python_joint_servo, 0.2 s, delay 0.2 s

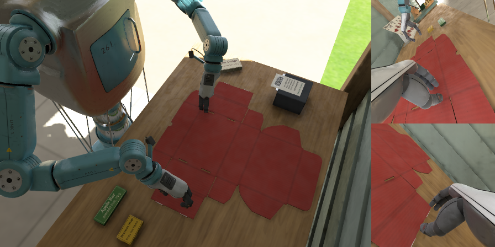R joints 18 45 -32 113 23 -67 40, 460 -266 848, -1 0 -100, 100 4 -1, 46, tips 15 16 124, 21 77 125, 4 77 125. L joints 31 40 -51 107 62 -59 -29, 387 117 823, -1 0 -100, -28 96 0, 20, tips 15 -30 124, 21 -64 125, 4 -67 125. Torso joints 346. Base. Camera 635 -551 1689, -26 52 -81, 90 44 0
right.servo_j([0.321, 0.792, -0.557, 1.980, 0.396, -1.176, 0.702])
right.gripper.move(0.046)
right.move_thumb(0.015, 0.016, 0.124)
right.move_index(0.021, 0.077, 0.125)
right.move_middle(0.004, 0.077, 0.125)
left.servo_j([0.535, 0.702, -0.887, 1.869, 1.074, -1.022, -0.509])
left.gripper.move(0.020)
left.move_thumb(0.015, -0.030, 0.124)
left.move_index(0.021, -0.064, 0.125)
left.move_middle(0.004, -0.067, 0.125)
torso.move(0.346)
base.move(0.000, 0.000, 0.000)

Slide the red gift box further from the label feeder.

right.servo_j([0.467, 0.622, -0.620, 1.776, 0.329, -1.182, 0.668])
right.gripper.move(0.032)
right.move_thumb(0.015, 0.022, 0.124)
right.move_index(0.021, 0.068, 0.125)
right.move_middle(0.004, 0.068, 0.125)
left.servo_j([0.606, 0.695, -0.793, 1.626, 1.123, -0.971, -0.497])
left.gripper.move(0.007)
left.move_thumb(0.015, -0.037, 0.124)
left.move_index(0.021, -0.057, 0.126)
left.move_middle(0.004, -0.059, 0.125)
